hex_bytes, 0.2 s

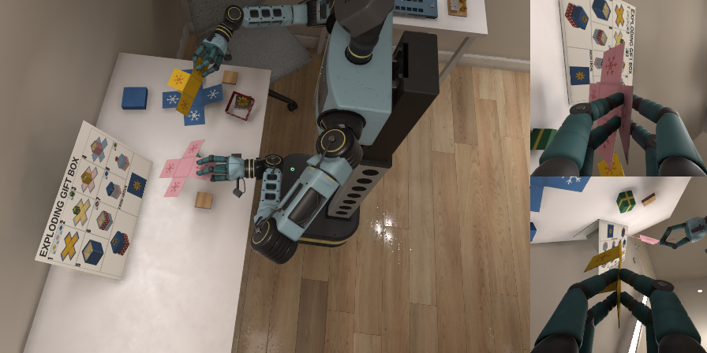R -192 1109 821, -49 17 -86, 78 -36 -51, 0, tips 18 -5 130, 19 6 129, -19 7 130, -19 -3 130. L -170 1125 467, -100 1 -1, -1 -100 0, 0, tips 18 12 128, 19 1 128, -19 -2 129, -19 8 131. Base. Camera 2118, 2 93 37, 100 -2 0

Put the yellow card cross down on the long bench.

81383980C7F290E735FFF80080080080080080080080080080080080099678C81382A84B81BFFD800800800800800800800800800800800800800800800
